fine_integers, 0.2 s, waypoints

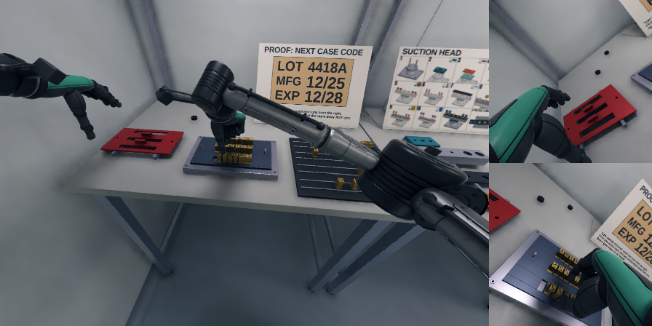R 592 30 72, 0 0 -100, 98 -18 0, 16, tips 15 25 124, 15 69 126, 6 43 74, -10 40 66, -22 39 59. L 612 332 150, 24 -4 -97, -96 15 -24, 96, tips 15 12 123, 21 -106 124, 4 -106 125, -13 -107 122, -28 -104 102. Base. Camera 181 -3 372, 74 -4 -67, -5 -100 1
59249,3003,7163,-24077,-20161,-66,1557,1455,2530,12430,1499,6864,12565,622,4310,7392,-984,3984,6586,-2152,3944,5931,61235,33225,15036,-19345,22591,-2766,9600,1506,1199,12309,2110,-10567,12423,397,-10621,12529,-1254,-10689,12155,-2813,-10442,10219,0,0,0

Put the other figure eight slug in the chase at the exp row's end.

59699,-6215,7044,-24161,-20046,-32,1594,1468,2523,12432,1449,6866,12555,617,4329,7440,-985,3958,6535,-2136,3944,5935,61220,33128,15074,-19403,22616,-2661,9600,1506,1198,12309,2110,-10567,12423,396,-10621,12529,-1255,-10689,12155,-2814,-10442,10219,-44,-31,5
